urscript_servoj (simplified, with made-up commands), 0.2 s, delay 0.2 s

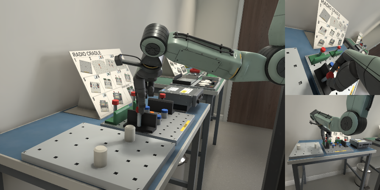R joints 26 1 103 -39 -98 75, 397 -300 922, -3 -2 -100, -34 -94 3, 10, tips 18 36 149, 21 75 150, 8 54 84, -13 50 75. Torso joints 789. Base. Camera 737 384 1157, -44 -87 -24, -90 44 5
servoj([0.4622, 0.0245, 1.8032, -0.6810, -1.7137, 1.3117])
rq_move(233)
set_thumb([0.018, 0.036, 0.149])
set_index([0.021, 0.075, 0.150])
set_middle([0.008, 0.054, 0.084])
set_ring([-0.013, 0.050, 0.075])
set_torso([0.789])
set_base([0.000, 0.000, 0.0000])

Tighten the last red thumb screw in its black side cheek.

servoj([0.4621, 0.0254, 1.8031, -0.6818, -1.7135, 1.3128])
rq_move(227)
set_thumb([0.008, 0.035, 0.148])
set_index([0.032, 0.076, 0.150])
set_middle([0.008, 0.054, 0.083])
set_base([0.000, 0.000, 0.0005])
